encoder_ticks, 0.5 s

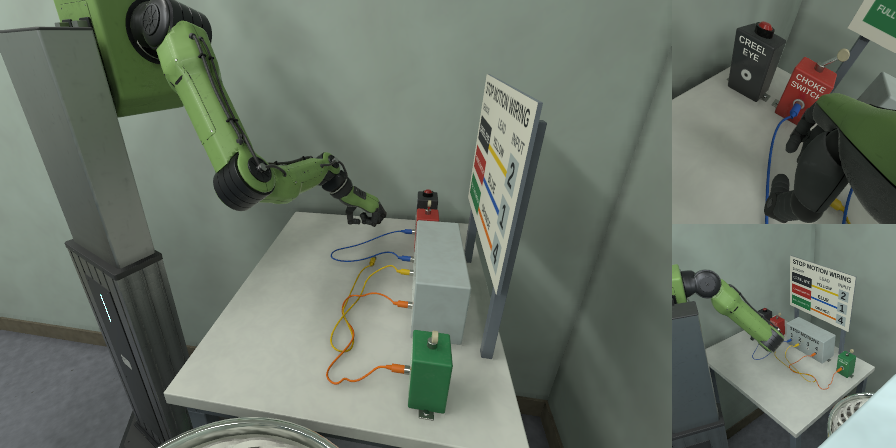R joints -19 39 106 -63 86, 389 -422 928, 19 8 -98, 49 -87 3, 16, tips 17 25 107, 17 69 108, 6 43 74, -10 40 66. Torso joints 886. Base. Camera -416 -911 1406, 72 53 -45, 59 -81 -2
1826,2493,3252,1330,3023,16,17,25,107,17,69,108,6,43,74,-10,40,66,886,0,0,2048

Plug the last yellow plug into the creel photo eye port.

1828,2492,3251,1330,3022,17,17,25,107,17,69,108,6,44,73,-10,41,66,886,16,-1,1939
